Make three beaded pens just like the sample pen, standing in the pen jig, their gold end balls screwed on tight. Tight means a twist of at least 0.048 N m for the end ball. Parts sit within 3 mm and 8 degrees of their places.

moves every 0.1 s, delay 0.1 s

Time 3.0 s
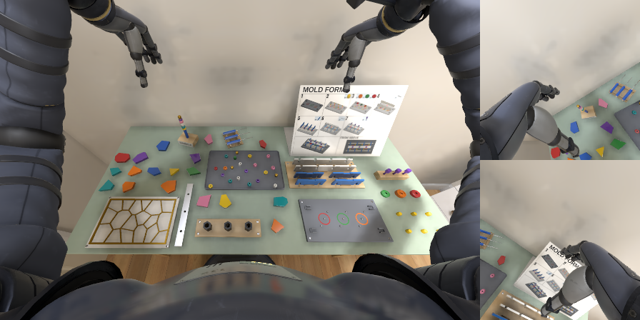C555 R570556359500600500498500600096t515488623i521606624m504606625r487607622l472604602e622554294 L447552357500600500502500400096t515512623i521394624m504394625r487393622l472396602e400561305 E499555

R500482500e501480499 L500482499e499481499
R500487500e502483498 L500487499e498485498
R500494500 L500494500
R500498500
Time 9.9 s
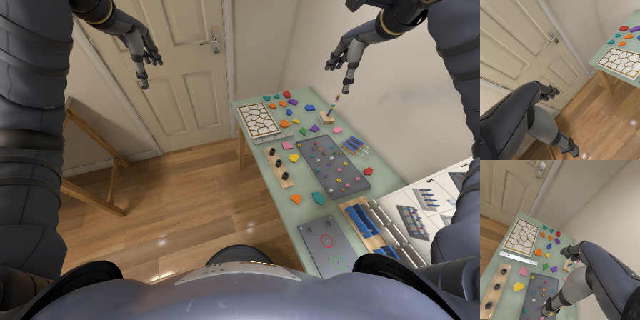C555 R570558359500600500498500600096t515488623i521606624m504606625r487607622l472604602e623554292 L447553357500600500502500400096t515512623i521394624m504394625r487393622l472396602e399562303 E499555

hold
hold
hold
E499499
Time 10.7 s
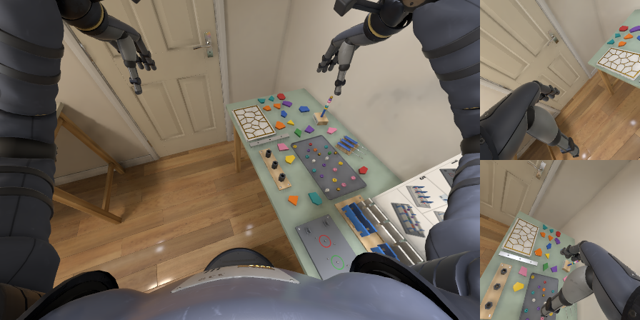C553 R557558364500600500488500599096t515488623i521606624m504606625r487607622l472604602e616555304 L435554350500600500512500401096t515512623i521394624m504394625r487393622l472396602e393563293 E493553

E404462
E427471
hold
hold
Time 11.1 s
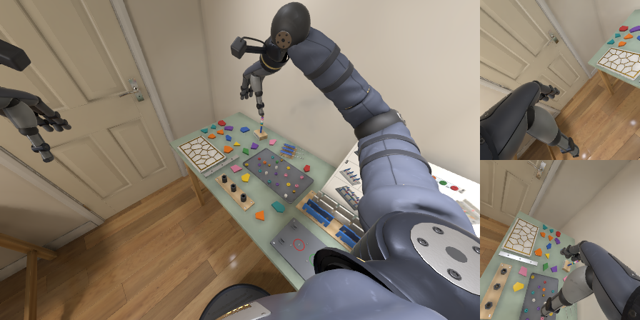C544 R502561373500600500451500587096t515488623i521606624m504606625r487607622l472604602e580558340 L395556313500600500549500413096t515512623i521394624m504394625r487393622l472396602e378566244 E470544

hold
hold
hold
hold
hold
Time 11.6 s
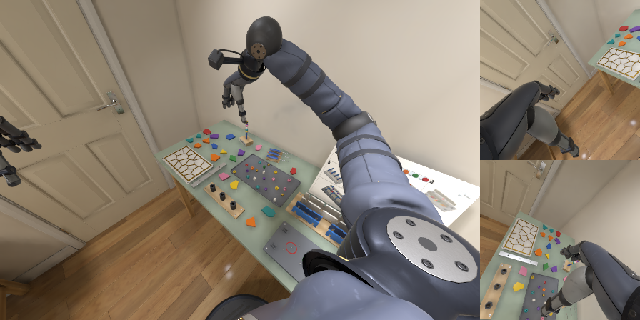C543 R500561373500600500449500586096t515488623i521606624m504606625r487607622l472604602e578558341 L393557311500600500551500414096t515512623i521394624m504394625r487393622l472396602e378566241 E469544

hold
R498501498499500501500
R495502496497500503500
R491504494494500505500e500499500
R488505491492501507500e503498499
R485506488489502509500e503497499
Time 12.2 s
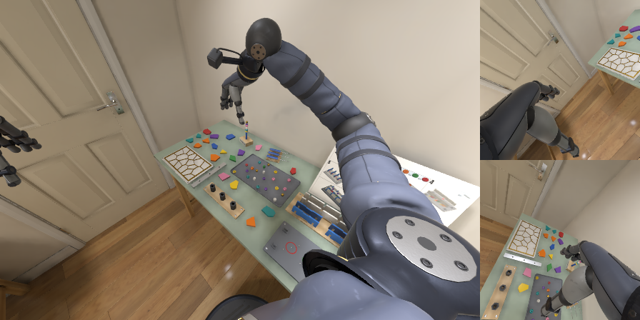C543 R497562371495600494449503586096t515488623i521606624m504606625r487607622l472604602e578558341 L393556311500600500551500414096t515512623i521394624m504394625r487393622l472396602e378566241 E469544

R482508485486502511500e503500499
R479507482482503513500e503500499
R477505479479504515500e505499498
R477503477475506516500e505499498
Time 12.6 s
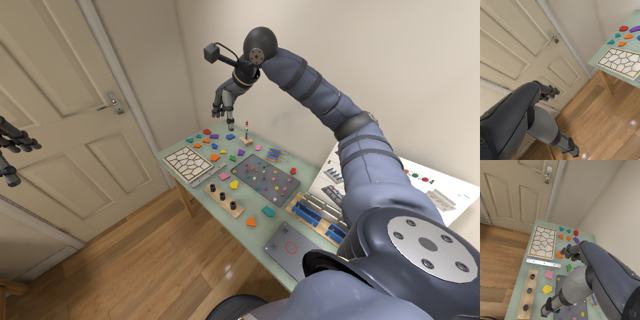C543 R487565363477593472451514586096t515488623i521606624m504606625r487607622l472604602e580558341 L393557311500600500551500414096t515512623i521394624m504394625r487393622l472396602e378566241 E469544

R477501476471509516500e505500498
R476496476467511516500e506500498
R476491478463513517500e505498498
R477487482459515516500e508499497
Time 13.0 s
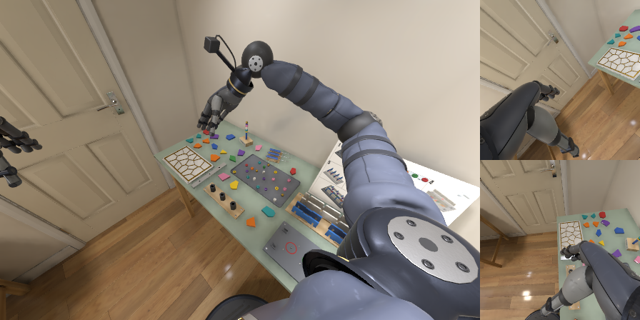C543 R476564351452565441456541580096t515488623i521606624m504606625r487607622l472604602e582557340 L393557311500600500551500414096t515512623i521394624m504394625r487393622l472396602e378566241 E469544

R479483488455518515500e507501497
R481480496451520514500e507501497
R484478505447522513500e507499497
R487478516444523511500e507499497
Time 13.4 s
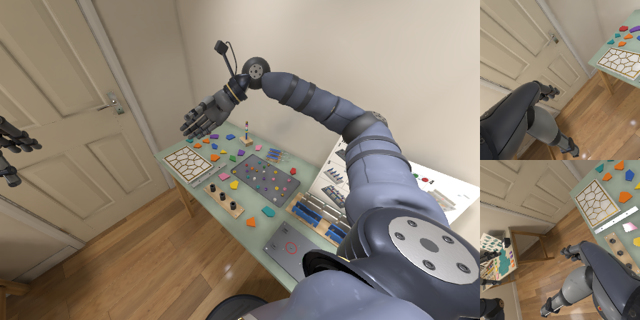C543 R466554347425505434462578549096t515488623i521606624m504606625r487607622l472604602e584557339 L393557311500600500551500414096t515512623i521394624m504394625r487393622l472396602e378566241 E469544

R491481528441524510500e509500496
R496487540439525509500e509499496
R502496549437526509500e508501496
R508506556436527509500e508501496
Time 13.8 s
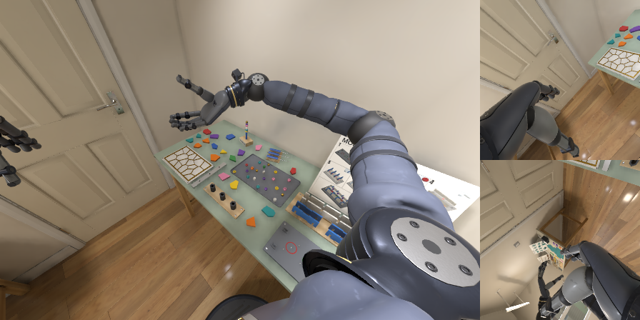C543 R462544363412454486456588486096t515488623i521606624m504606625r487607622l472604602e587557337 L393556311500600500551500414096t515512623i521394624m504394625r487393622l472396602e378566241 E469544

R514517559435527509500e508499496
R520528560436527509500e508499496
R526539558437528510500e508499496
R532548553438529510500e507500496
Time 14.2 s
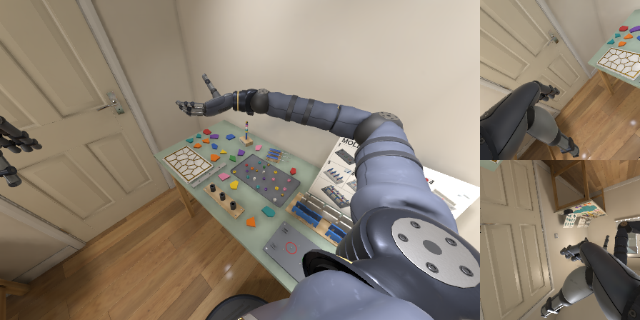C543 R472557395434474570426533442096t515488623i521606624m504606625r487607622l472604602e590556336 L393557311500600500551500414096t515512623i521394624m504394625r487393622l472396602e378566241 E469544

R537555546440529511500
R541559537443530512500
R543562527447531511500
R543562517450531511500
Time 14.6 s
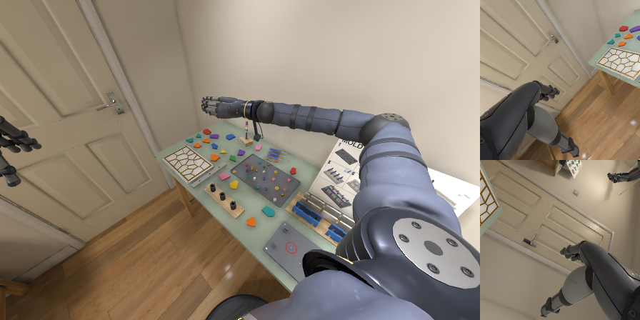C543 R490584412471538588405480477096t515488623i521606624m504606625r487607622l472604602e593556334 L393557311500600500551500414096t515512623i521394624m504394625r487393622l472396602e378566241 E469544

R543560508454531510500
R541557500458530509500
R539552494462529508500e505500497
R536546490466528507500e505497497
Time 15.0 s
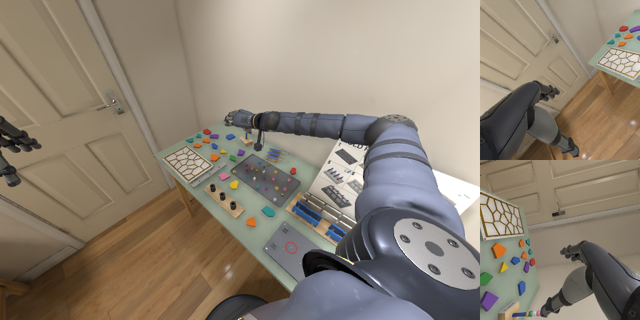C543 R507608412493580560410469531096t515488623i521606624m504606625r487607622l472604602e596557332 L393557311500600500551500414096t515512623i521394624m504394625r487393622l472396602e378566241 E469544

R532539487470526506500e502498499
R527534485473524505500
R523528485477521503500
R520523486482517502500
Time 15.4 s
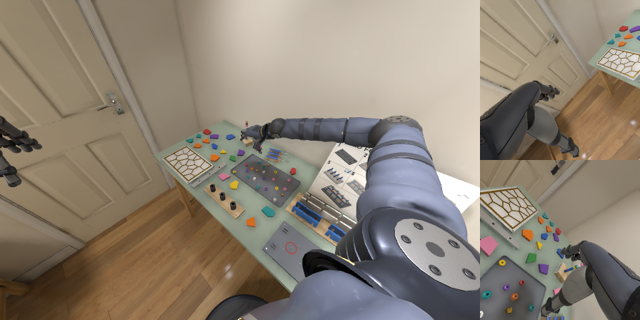C543 R522627404501598517435487575096t515488623i521606624m504606625r487607622l472604602e597557331 L393557311500600500551500414096t515512623i521394624m504394625r487393622l472396602e378566241 E469544

R516517488486514502500e502500499
R511512490489511501500e501496500
R506507494493507500500
R503504497497503500500
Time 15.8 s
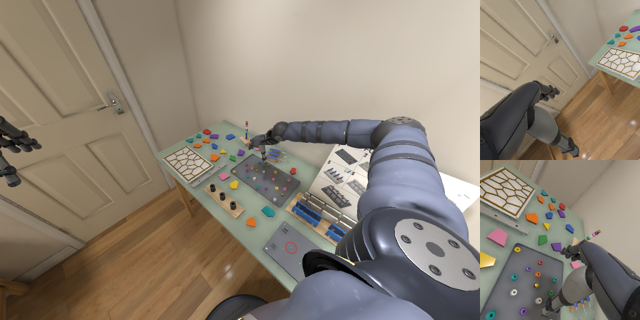C543 R527632399500600501449499586096t515488623i521606624m504606625r487607622l472604602e598556331 L393556311500600500551500414096t515512623i521394624m504394625r487393622l472396602e378565241 E469544

R501501499
hold
hold
hold
hold
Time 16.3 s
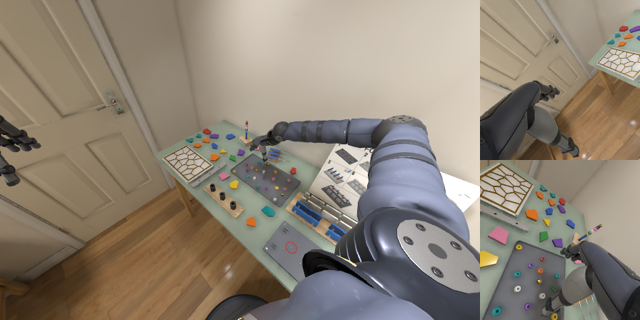C543 R527633399500600500449500586096t515488623i521606624m504606625r487607622l472604602e598556331 L393556311500600500551500414096t515512623i521394624m504394625r487393622l472396602e378565241 E469544

Ri498500500m500488501r500494501l500499501
Ri496500500m500457488r500467498l502482507
Ri495500500m501442464r502439474l505451500
Rm502458455r502446453l507438474
Ri498500500m502482467r504472453l505458452
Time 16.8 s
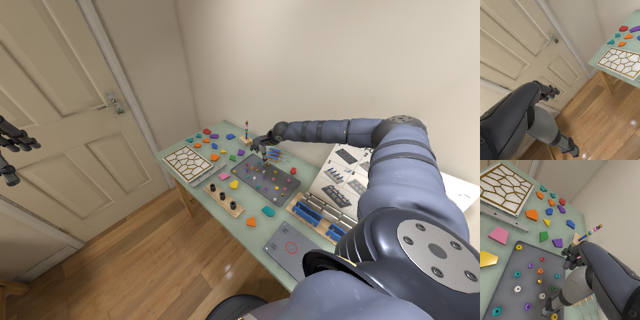C543 R527633399500600500449500586073t515488623i516604624m505547592r489545595l476552600e598556331 L393556311500600500551500414096t515512623i521394624m504394625r487393622l472396602e378565241 E469544

Rm501496487r501494475l503486463
Rm500498493l500502483
Rm500500495r500500498l500501495
R503502502501503501500t500507501i500493501m500500497r500501495l501501497
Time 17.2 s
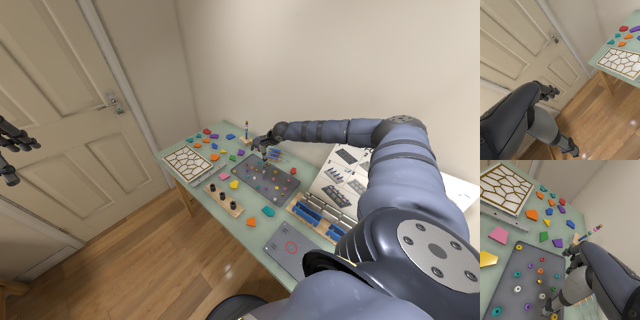C543 R527633399500600500449500586072t515488623i515606624m506543576r490539570l478539562e598556331 L393556311500600500551500414096t515512623i521394624m504394625r487393622l472396602e378565241 E469544

R509506506504508503500t500512502i500489502r500501496
R515509510507512505500t500513501i500488501
R517510511509514506500t500512500i500487500
R518511511510514506500t500510500i500489500
